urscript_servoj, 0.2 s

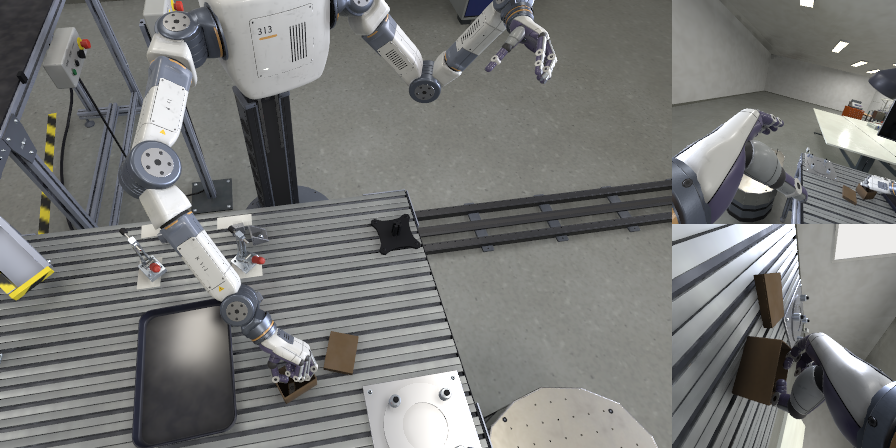R joints 79 33 -124 52 45 5 2, 773 -313 53, 63 -32 -71, 45 89 0, 9, tips 17 29 108, 18 62 108, 6 44 65, -10 42 58, -22 41 52. L joints 27 33 39 113 78 -88 29, 502 387 450, 41 -78 -47, -89 -23 -39, 96, tips 15 12 123, 21 -106 124, 4 -106 125, -13 -107 122, -28 -104 102. Torso joints 759. Base. Camera 990 -350 1001, -48 29 -83, 49 87 2
servoj([1.3852, 0.5839, -2.1649, 0.9115, 0.7873, 0.0790, 0.0426]) # right
rq_move(230) # right
set_thumb([0.017, 0.029, 0.108]) # right
set_index([0.018, 0.062, 0.108]) # right
set_middle([0.006, 0.044, 0.065]) # right
set_ring([-0.010, 0.042, 0.058]) # right
set_little([-0.022, 0.041, 0.052]) # right
servoj([0.4756, 0.5699, 0.6849, 1.9682, 1.3628, -1.5382, 0.5016]) # left
rq_move(0) # left
set_thumb([0.015, 0.012, 0.123]) # left
set_index([0.021, -0.106, 0.124]) # left
set_middle([0.004, -0.106, 0.125]) # left
set_ring([-0.013, -0.107, 0.122]) # left
set_little([-0.028, -0.104, 0.102]) # left
set_torso([0.759])
set_base([0.000, 0.000, 0.0000])

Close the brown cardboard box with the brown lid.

servoj([1.3854, 0.5836, -2.1660, 0.9106, 0.7876, 0.0797, 0.0433]) # right
rq_move(223) # right
set_thumb([0.017, 0.028, 0.106]) # right
set_index([0.018, 0.067, 0.108]) # right
set_middle([0.006, 0.043, 0.071]) # right
set_ring([-0.010, 0.042, 0.061]) # right
set_little([-0.022, 0.041, 0.055]) # right
set_base([0.000, 0.000, -0.0001])
